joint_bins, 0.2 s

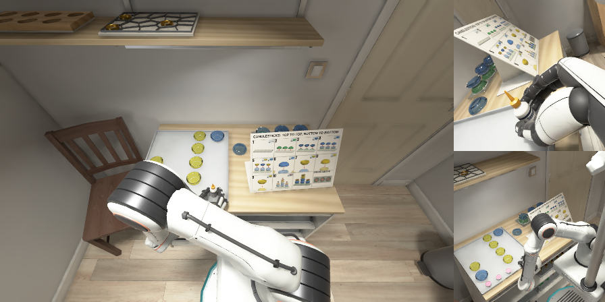R joints -71 53 117 -84 91 -141, 410 219 50, 90 -16 -40, -18 -98 1, 28, tips 22 40 177, 34 89 178, 9 90 178, -14 59 84, -31 58 76. Torso joints 586. Base. Head 0 50. Camera 17 159 828, 64 0 -77, 0 -100 0

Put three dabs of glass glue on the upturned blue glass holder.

128 128 128 128 128 128 57 128 125 128 128 130 128 128 130 128 128 128 128 128 128 128 128 128 128 128 128 128
